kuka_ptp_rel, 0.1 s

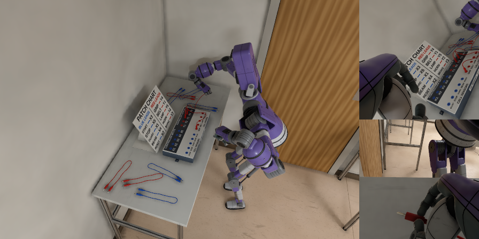R joints 95 75 -93 83 105 -107 -121, 294 -469 49, -26 -28 -92, -72 69 -1, 1, tips 18 34 106, 19 56 108, 7 45 64, -10 42 57. L joints 148 103 -73 106 134 -97 -27, 286 381 419, 16 -21 -96, -59 76 -27, 11, tips 17 -28 107, 17 -66 108, 7 -44 74, -10 -40 66. Torso joints 444. Base. Camera 462 1296 1466, 3 -71 -70, -100 -4 -1

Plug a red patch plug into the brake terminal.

R: PTP_REL {A1 0.19, A2 3.13, A3 1.78, A4 1.36, A5 3.64, A6 1.94, A7 -4.26}
R: GRIP(0.0)
R: SET_thumb({thumb_x -0.2, thumb_y 1.9, thumb_z -1.5})
R: SET_index({index_x 0.0, index_y -1.0, index_z -1.0})
R: SET_middle({middle_x 0.0, middle_y 0.0, middle_z -1.0})
R: SET_ring({ring_x 0.0, ring_y 0.0, ring_z -1.0})
